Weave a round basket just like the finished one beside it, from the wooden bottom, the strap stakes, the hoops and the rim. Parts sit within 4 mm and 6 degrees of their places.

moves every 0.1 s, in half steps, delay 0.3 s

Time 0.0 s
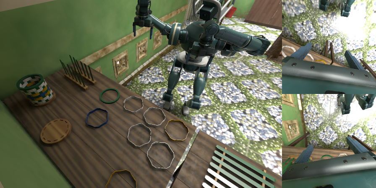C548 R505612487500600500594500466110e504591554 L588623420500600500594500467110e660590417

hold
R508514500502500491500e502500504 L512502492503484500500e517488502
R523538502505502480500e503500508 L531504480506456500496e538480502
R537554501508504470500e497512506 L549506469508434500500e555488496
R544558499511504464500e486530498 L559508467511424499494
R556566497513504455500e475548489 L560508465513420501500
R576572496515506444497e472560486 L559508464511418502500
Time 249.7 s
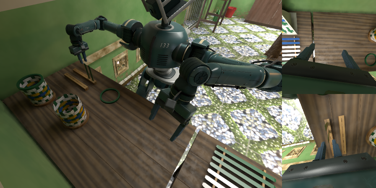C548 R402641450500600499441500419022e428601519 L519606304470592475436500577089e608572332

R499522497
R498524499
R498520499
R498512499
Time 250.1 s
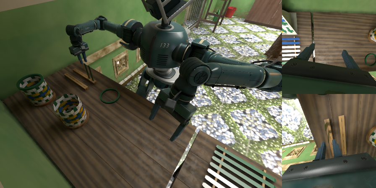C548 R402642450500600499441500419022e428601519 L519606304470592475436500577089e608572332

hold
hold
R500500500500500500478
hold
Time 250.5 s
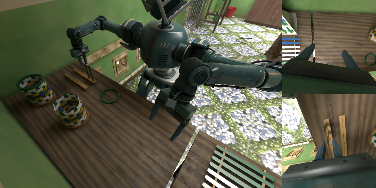C548 R401646450500600499441500419022e428601520 L519606304470592475436500577089e608572332

hold
hold
hold
hold
hold
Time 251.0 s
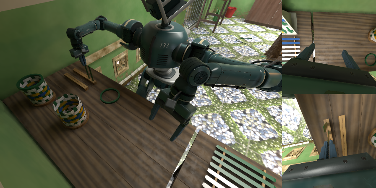C548 R401646450500600499441500419001e428601520 L519606304470592475436500577089e608572332

hold
R500496500 L500498500
R500488500e500490500 L500488500e500488500
R500474500e500476500 L500474500e500474500
R500462500e500462500 L500462500e500462500
R500454500e500456500 L500454500e500456500
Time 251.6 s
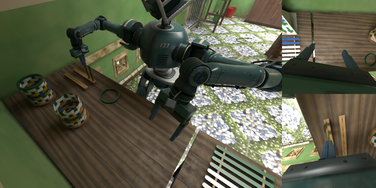C548 R401646450500600499441500419000e428601520 L519606304470592475436500577089e608572332

R500444500e498454499 L500444500e497450501
R500448500e498456499 L500448500e497454501
R502460501e500460500 L500458500e500460500
R502464501e500460500 L500462500e500460500
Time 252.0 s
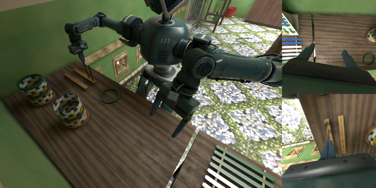C548 R401638450500600499441500419000e428594520 L519598303470592475436500577089e607564332

R500460500e500460500 L500460500e500460500
R500460500e500460500 L500462500e500462500
R500460500e498460499 L500462500e500462500
R500464500e500462500 L500464500e500462500
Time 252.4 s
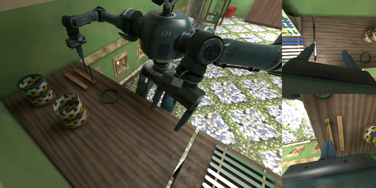C548 R401628450500600499441500419000e428585520 L519588303470592475436500577089e607555332

R500462500e500462500 L500462500e500462500
R500462500e500462500 L500464500e500462500
R500462500e500462500 L500462500e500462500
R500466500e500464500 L500464500e500464500
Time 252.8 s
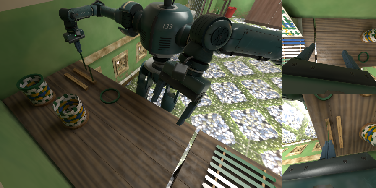C548 R401620450500600500441500419000e428576519 L519580303470592475436500577089e607547332

R500466500e500464500 L500466500e500464500
R500472500e500464500 L500472500e503466499
R500484500e500472500 L500484500e503476499
R500494500
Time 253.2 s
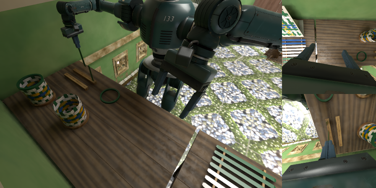C548 R401612450500600499441500419000e428568520 L519572304470592475436500577089e607539332

L500500500
hold
hold
hold
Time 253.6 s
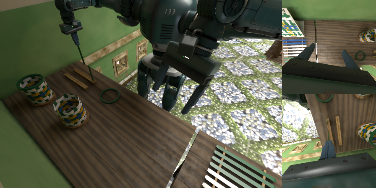C548 R401608450500600499441500419000e428563520 L519568304470592475436500577089e608534332

R502478492500508500500
R504458478500518500500
R510466441500526500500
R517486404500532500500
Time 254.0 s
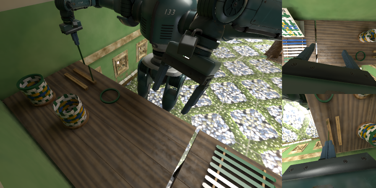C548 R401608450500600499441500419000e428563520 L519568304470592475436500577089e607534332

R522498384500536500500
R522500380500536500500
R523500381500536500500e450470390
R523498381500536500500
